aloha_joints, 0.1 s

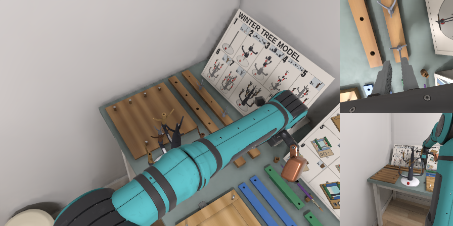R joints 52 8 99 9 72 95, 497 -510 75, 12 8 -99, 50 -87 -1, 18. Base. Camera 16 -215 925, 58 -1 -81, -2 -100 0
[0.912, 0.136, 1.728, 0.153, 1.263, 1.663, 0.16, 0.000, 0.000, 0.000]

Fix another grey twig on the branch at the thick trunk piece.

[0.909, 0.146, 1.721, 0.149, 1.256, 1.665, 0.16, 0.000, 0.000, 0.000]
